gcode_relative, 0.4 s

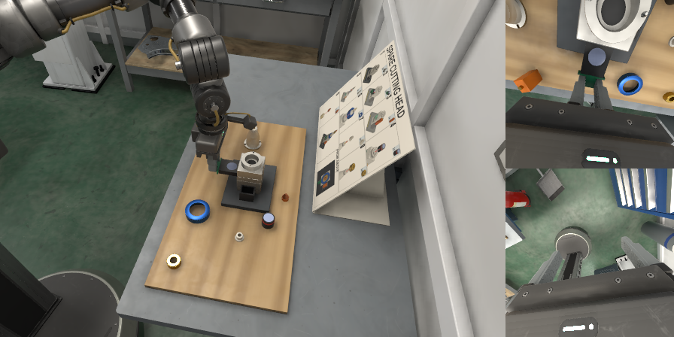R 453 -358 307, 0 0 -100, 0 -100 0, 110. L 477 399 82, 0 0 -100, 18 -98 0, 17. Camera 741 -115 719, -20 63 -75, 94 35 5

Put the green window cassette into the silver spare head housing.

T2 G91 G1 X35.9 Y6.7 Z-0.3 A0.0 B0.0 C0.0 S8.7
